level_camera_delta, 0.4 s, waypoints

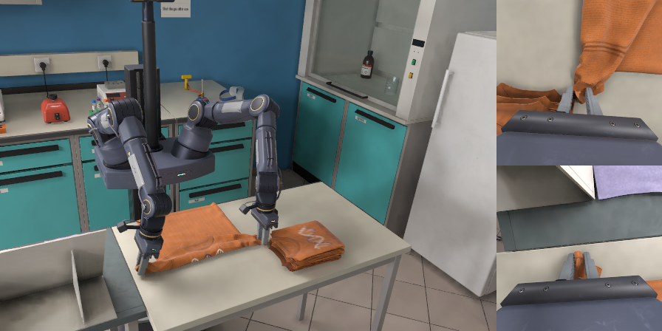R -280 876 1054, -23 97 -12, -46 0 89, 18. L 105 878 1251, 0 100 0, -46 0 89, 24. Base. Camera 898, 3 43 90, 100 -6 0

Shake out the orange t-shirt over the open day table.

R500495500500500499513 L500495500500500500501 B500500500
